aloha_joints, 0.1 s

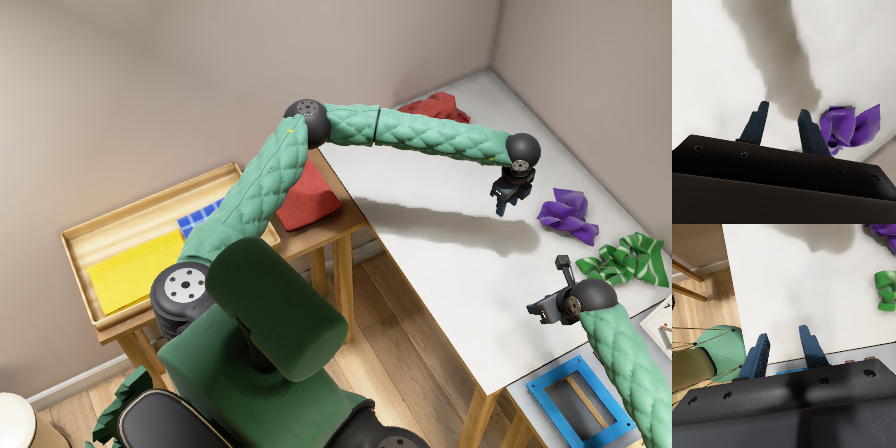R joints 73 66 -76 126 89 -63 -12, 648 -221 212, 17 47 -87, 94 -35 0, 40. L joints 85 23 -92 83 -94 85 -36, 873 9 146, -1 0 -100, 99 -11 0, 40. Torso joints 700. Base. Camera -187 -426 1620, 41 40 -82, 67 -75 -4
[1.480, 0.407, -1.599, 1.444, -1.648, 1.492, -0.637, 0.36, 1.271, 1.159, -1.333, 2.203, 1.550, -1.093, -0.212, 0.36, 0.700, 0.000, 0.000, 0.000]

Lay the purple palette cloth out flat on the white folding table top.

[1.467, 0.329, -1.605, 1.310, -1.659, 1.475, -0.734, 0.36, 1.271, 1.158, -1.333, 2.203, 1.550, -1.093, -0.212, 0.36, 0.700, 0.000, 0.000, 0.000]
